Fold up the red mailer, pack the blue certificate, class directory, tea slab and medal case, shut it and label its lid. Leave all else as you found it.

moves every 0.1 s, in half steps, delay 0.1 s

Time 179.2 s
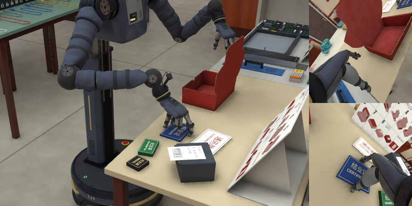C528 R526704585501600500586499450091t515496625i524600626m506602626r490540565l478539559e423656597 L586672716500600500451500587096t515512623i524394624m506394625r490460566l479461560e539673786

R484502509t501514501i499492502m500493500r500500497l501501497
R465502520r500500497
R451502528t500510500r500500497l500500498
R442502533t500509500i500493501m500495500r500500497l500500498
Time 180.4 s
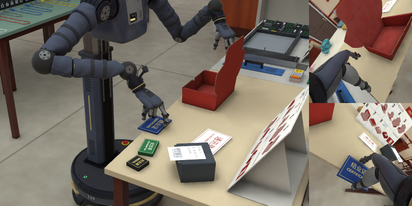C528 R503701599504600498587496450081t515502626i524598627m506599626r490542557l478541551e401640596 L586672716500600500451500587096t515512623i524394624m506394625r490460566l479461560e539674786

R474506516487500473500t500489497i500503498m500502499r500499507l501498506
R473508517485500472500t499485498i500504498r500498507
R473508517483500473500t500487498
R473508517483500473500r500500502
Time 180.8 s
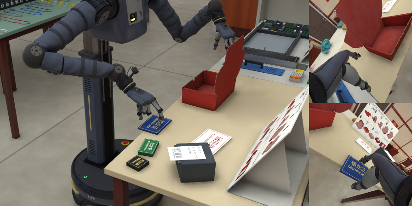C528 R498701602525596487583472452088t515496625i524599626m506599625r490541562l479540556e387641608 L586672716500600500451500587096t515512623i524394624m506394625r490460566l479461560e539674786

R472508515484500471500r500500502l500500502
R472510515484500474500r500500502e449548631
R481508510491500484500r500500502e470530591
R494504503497500494500l500500501e490512536
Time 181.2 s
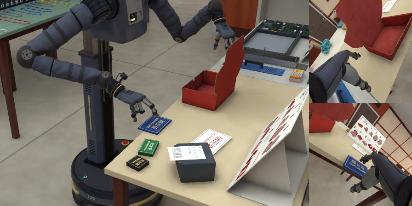C528 R492703605542587476576451456091t515494624i524600625m506600625r490541565l479540558e376650632 L586672716500600500451500587096t515512623i524394624m506394625r490460566l479461560e539673786

Rr500499501 L501502498
Rl500499501
hold
hold
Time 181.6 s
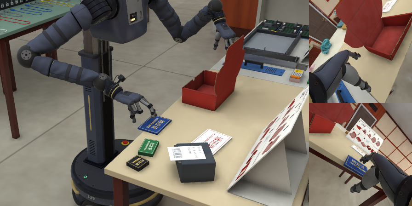C528 R492703605544587475575450457091t515494624i524600625m506600625r490540566l478539559e376650633 L586672716500600500451500587096t515512623i524394624m506394625r490460566l479461560e539674786

hold
R498500499
hold
hold
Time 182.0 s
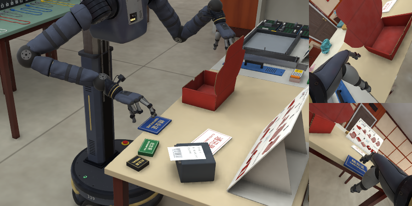C528 R492703605544587475575450457091t515494624i524600625m506600625r490540566l478539560e376650633 L586672716500600500451500587096t515512623i524394624m506394625r490460566l479461560e539674786

hold
R502504496493500487500t500508500i500492500m500492500
R505508496486500475500t500513500i500488500m500488500
R502510496484498471500t500512500i500488500m500488500
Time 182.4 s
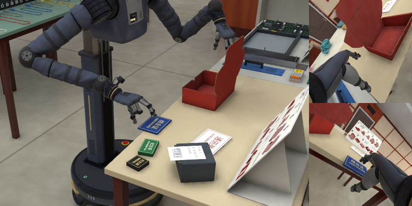C528 R492703604549583473572444459082t515498625i524595626m506596625r490540566l478539560e376652638 L586672715500600500451500587096t515512623i524394624m506394625r490460566l479461560e539674786

R502510496483498473500t500511500i500489500m500488500
R504514497484498474500t500504500i500498500m500498500e604576671
R506514497484498471500t500515499i500493500m500493499r500501498l501501498e612560627
R508512497485498469500t500504500i500496500m500496500r500501500l501500500e598544579
